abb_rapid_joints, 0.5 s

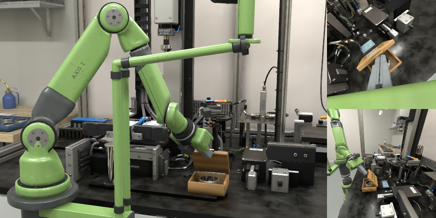R joints 62 29 128 118 37 15, 305 -365 106, 67 -36 -65, -47 -88 1, 0. Camera -766 -545 432, 94 29 -17, 29 -96 0
MoveAbsJ [62.1,28.6,127.7,117.9,37.2,14.8], vmax, fine, tool0;
g_MoveTo 0.0;

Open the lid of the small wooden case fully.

MoveAbsJ [62.1,31.3,118.1,93.7,42.5,27.9], vmax, fine, tool0;
